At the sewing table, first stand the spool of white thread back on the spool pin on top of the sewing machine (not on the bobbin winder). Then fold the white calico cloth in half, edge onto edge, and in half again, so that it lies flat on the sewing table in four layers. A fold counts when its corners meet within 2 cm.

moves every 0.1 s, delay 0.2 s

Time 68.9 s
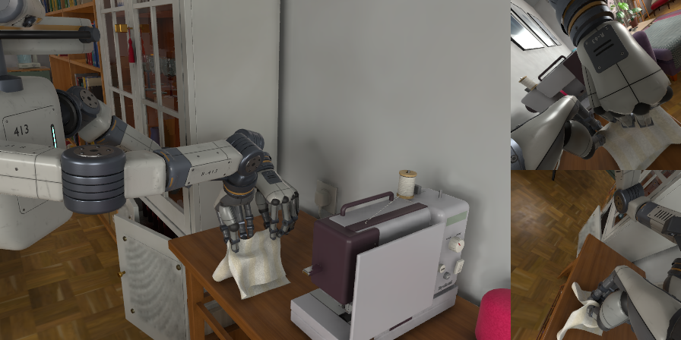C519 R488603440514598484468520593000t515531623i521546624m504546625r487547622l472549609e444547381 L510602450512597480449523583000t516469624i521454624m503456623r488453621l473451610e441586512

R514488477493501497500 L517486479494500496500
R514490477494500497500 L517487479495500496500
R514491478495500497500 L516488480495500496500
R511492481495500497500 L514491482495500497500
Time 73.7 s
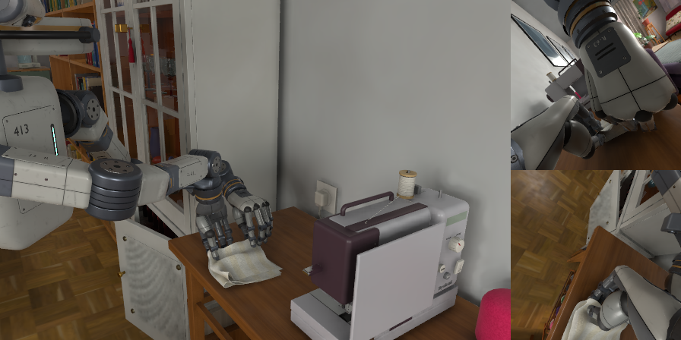C519 R475623461527586457478549584000t514531623i521546624m504546625r487547622l472549609e442561403 L499620471528585456455552572000t516468624i521454624m503456623r488453621l473451610e412597521

hold
hold
R499502500
Rt505530488i498483491m501491495l500501500 Lt503469487i498517491m502506497
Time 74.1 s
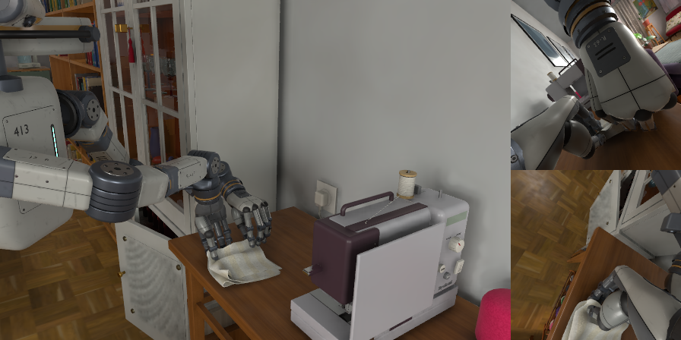C519 R475623462527586458478549585000t514531623i521546624m504546625r487547622l472549609e442561403 L498620472528585455455553572000t516468624i521454624m503456623r488453621l473451610e411597521

R498501500500500500500t503521493i499494497m500500498r499508501l498507501 Lt502478492i499506497m501499499r499492502l498493501
R498500501t502501500i501516503m500513500r499520502l498518502 L500500502t500499499i500486502m500482502r498484502l497483502
R498500501t501485502i500525502m499529501r500526500l499525501 Lt499515501i500471501m500473502r499475501l498473500
R498499502t501479502i500526500m500526500r501518499l502523499 L499500501t499520502i500472500m500474502r500477499l501480499
Rt500484501i500516499m500516500 L498499501t499517501m501486500r502485499
R499497503t500494500i500514499m500506499r501507499l502507499 L498497502t500506500i500493499m501491499r501493499l502493499
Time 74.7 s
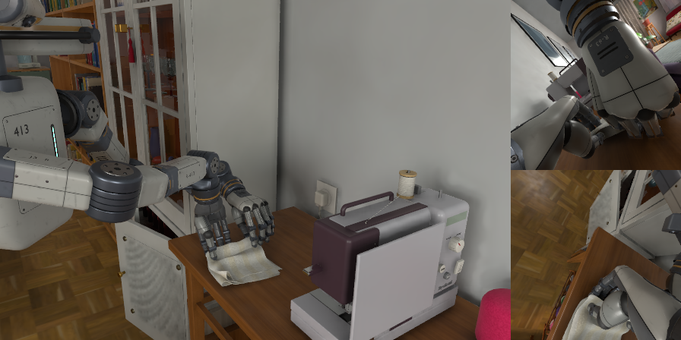C519 R474623462527586457478549584005t515534622i521554626m504555625r486560623l470561611e442561403 L499620472528585455455553572005t516465623i521445626m503445625r486442623l470439611e411597522

R497492506t500499500i500512500m500503500 L497493505i500499500
R494486508i500510500m500501500 L495488507m500497500
R493482509501500500500i500502500r500501500 L494484508
R494479507502502501500i500497500 L495482508502500501500
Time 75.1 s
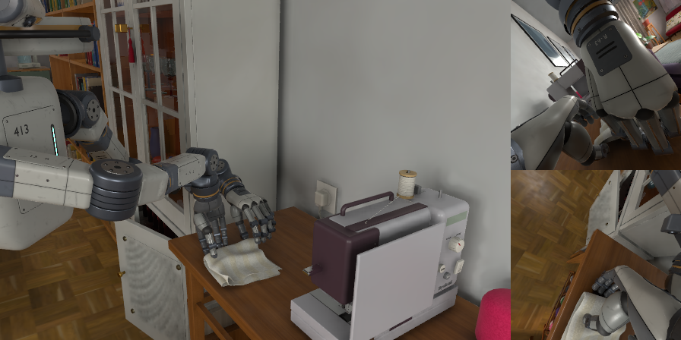C519 R474621463527586458478549585048t515515624i521578625m504578625r488577621l473580610e442560404 L498619473528585455455553572047t515484624i521422625m504423625r487422622l472421610e411596523

R495477498508506503500 L500478506507500504500
R497475486514509505500e506495461 L504476502512501508500
R499476476518512507500i500499500e504492445 L508477497516501511500
R500479473519513508500e500492444 L510481495518500512500
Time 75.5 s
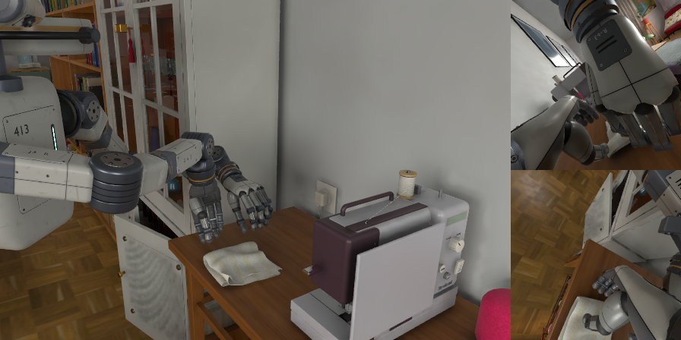C519 R471612465524589461480543588048t515515624i521579625m504578625r488578621l473581610e443558402 L496611477526588459454548574047t515484624i521422626m504422625r487422622l472420610e411592528

R500484476517511507500e495498452 L510486496515499510500
R500488482512508505500 L507490497511499507500
R499494491506504503500 L504495498
R500499497502501501500 L501498500502500501500
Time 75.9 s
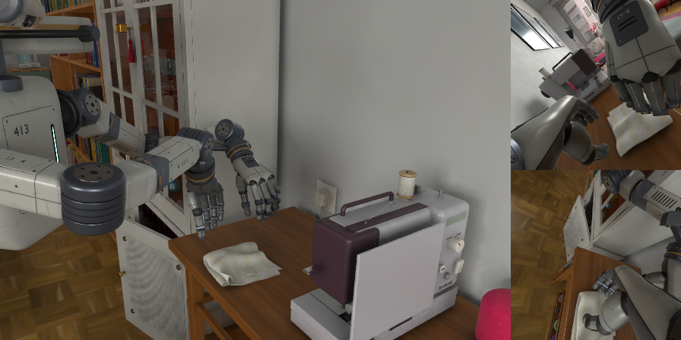C519 R470604457512598482492519598048t515515624i521578625m504578625r488578621l473581610e443555379 L499603476513597480449524583047t515484624i521422626m504422625r487422622l472420610e426580532

hold
L500500500
hold
hold
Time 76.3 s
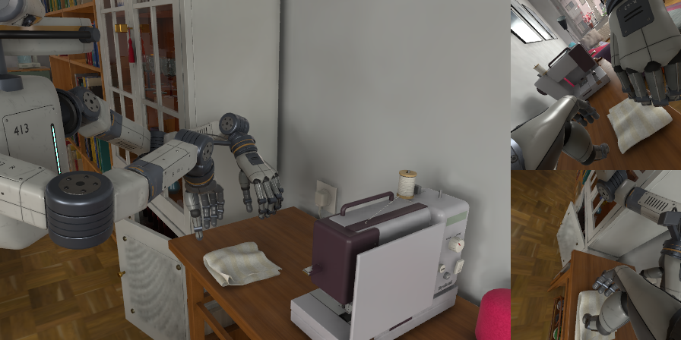C519 R469602454507599490497510599048t515515624i521578625m504578625r488578621l473581610e441556374 L500601476508599488448515584047t515484624i521422626m504422625r487422622l472420610e429578531

R502501497501506500500 L503503494500503499500t500494500i500506500m500506500r500506500l500504500
R504502492502512500500 L506507487501505499500i500511500m500510500r500510500l500510500
R506504487503517501500 L510511481503507499500i500506500m500505500r500505500
R507505485503520501500 L511513478504509499500t500496500i500505500m500505500r500505500l500503500
R508505484503523501500 L512515475504511498500t500496500l500502500
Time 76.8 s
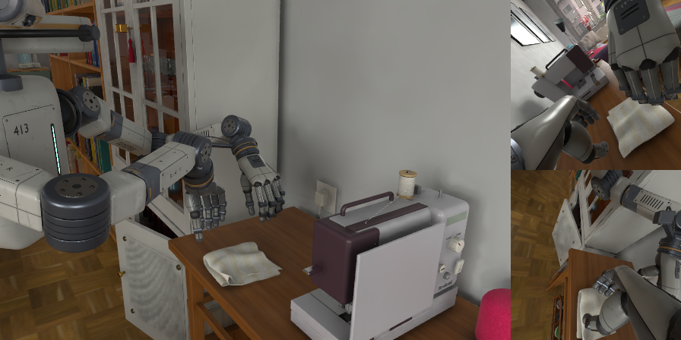C519 R470602452507599491506509599048t515515624i521578625m504578625r488578621l473581610e441557372 L501603473508599488451514586038t515480624i521428626m504428625r487427622l472424610e431580529

R508504484504523500500 L512516475503511498500t500496500
R507504484504523500500 L511517478503509498500t500497499i500502499
R507505484503523501500 L510518481503508499500t500493498i500504499m500502499
R507505485503523501500 L509518485502507499500t500499500i501500500m500500501
